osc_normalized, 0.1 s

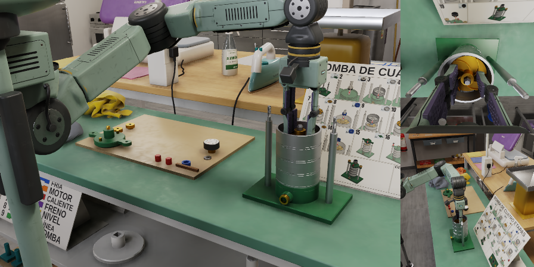R 607 -387 176, 0 0 -100, -2 -100 0, 33. Base. Camera -210 -719 495, 75 55 -36, 58 -81 -4

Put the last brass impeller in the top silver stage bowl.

[0.000, 0.017, 0.113, 0.000, 0.000, 0.000, 0.45, 0.000, 0.000, 0.000]
